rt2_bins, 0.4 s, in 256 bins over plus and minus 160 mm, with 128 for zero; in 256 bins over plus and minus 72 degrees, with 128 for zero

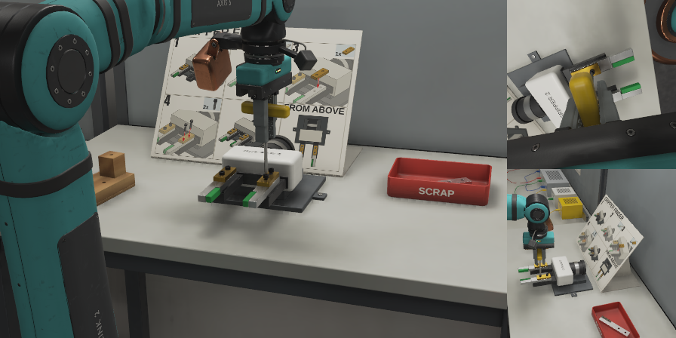R 535 -92 158, 0 0 -100, -97 22 -1, 17. Base. Camera -666 -395 536, 91 25 -34, 26 -97 -2

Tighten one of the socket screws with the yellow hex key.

0 129 129 125 128 129 192 255 128 128 128
